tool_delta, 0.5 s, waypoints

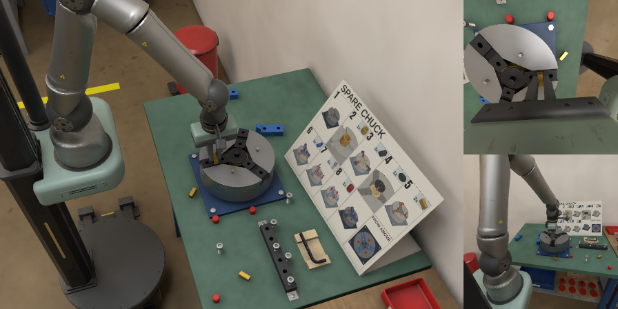R -32 1014 819, 0 100 0, -95 0 -30, 11. Base. Camera 1140, 1 78 63, 100 -1 0

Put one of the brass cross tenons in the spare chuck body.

R500500509500500500489 B500500500
